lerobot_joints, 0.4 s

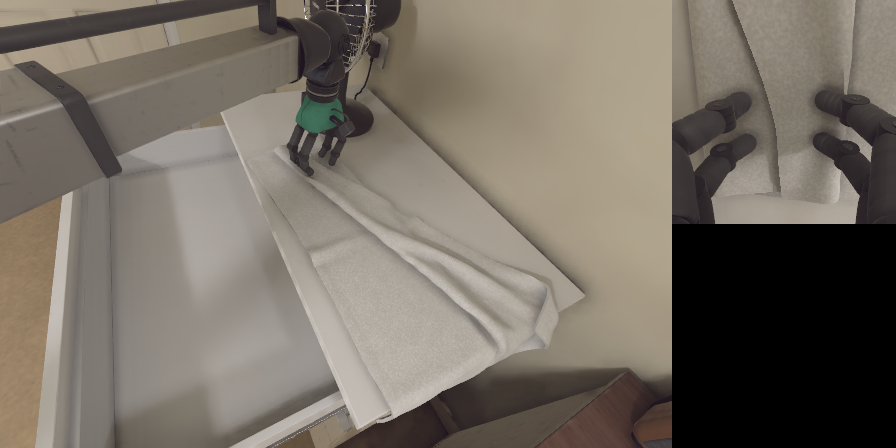R joints 62 236 247 0 -90 -167, 503 -850 186, 0 0 -100, -27 96 0, 45, tips 19 -31 147, 18 30 147, -18 31 147, -18 -31 147. Torso joints 793. Camera 13 -608 602, 55 -37 -75, -43 -89 12
{"j1.pos": 61.9, "j2.pos": 236.4, "j3.pos": 247.2, "j4.pos": -0.2, "j5.pos": -90.1, "j6.pos": -167.5, "grip.pos": 36, "thumb_x.pos": 18.6, "thumb_y.pos": -30.9, "thumb_z.pos": 147.0, "index_x.pos": 18.4, "index_y.pos": 30.5, "index_z.pos": 146.6, "middle_x.pos": -18.4, "middle_y.pos": 31.0, "middle_z.pos": 146.9, "ring_x.pos": -18.4, "ring_y.pos": -30.9, "ring_z.pos": 146.9, "t1.pos": 793.1}

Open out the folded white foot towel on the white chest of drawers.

{"j1.pos": 61.9, "j2.pos": 236.4, "j3.pos": 247.2, "j4.pos": -0.2, "j5.pos": -90.1, "j6.pos": -167.5, "grip.pos": 23, "thumb_x.pos": 18.6, "thumb_y.pos": -20.4, "thumb_z.pos": 147.0, "index_x.pos": 18.4, "index_y.pos": 22.5, "index_z.pos": 146.6, "middle_x.pos": -18.4, "middle_y.pos": 22.1, "middle_z.pos": 146.9, "ring_x.pos": -18.4, "ring_y.pos": -21.7, "ring_z.pos": 146.9, "t1.pos": 792.8}
